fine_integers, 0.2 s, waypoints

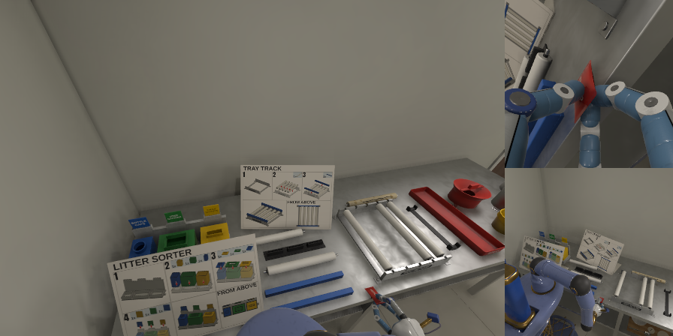R 207 -363 18, 94 -1 -35, -35 1 -94, 3, tips 0 -13 146, 6 5 143, -6 5 143. Base. Camera 24 131 827, 77 -18 -61, -23 -97 0
20720,-36312,1808,-14516,14793,-10249,302,0,-1304,14574,583,502,14291,-591,508,14303,0,0,0

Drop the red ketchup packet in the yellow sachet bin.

20520,-36272,3089,-14514,14769,-10245,0,0,12,13876,-477,-257,13601,596,-291,13516,-2,4,1
